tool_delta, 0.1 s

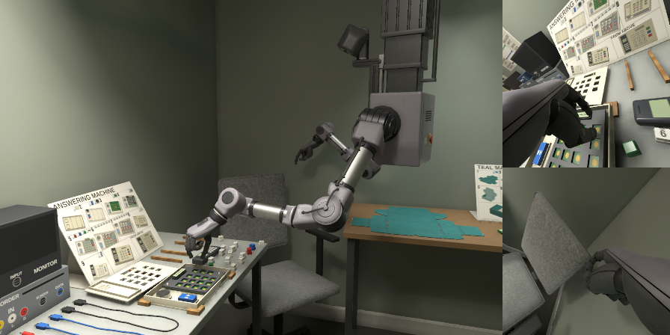R 309 286 2120, 0 100 0, -83 0 55, 0, tips 33 78 94, 26 110 121, 5 40 64, -11 37 59, -27 36 54. L -187 474 1229, -9 100 -2, 98 9 19, 12, tips 15 -27 125, 22 -65 126, 5 -43 74, -11 -40 66, -27 -37 59. Base. Camera 543, 0 14 99, 100 1 0

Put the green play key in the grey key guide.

R500500500t500500500i500500500m500500500r500500500l500500500 L525537503492499487499t500500500i500500500m500500500r500500499l500500500 B500500500
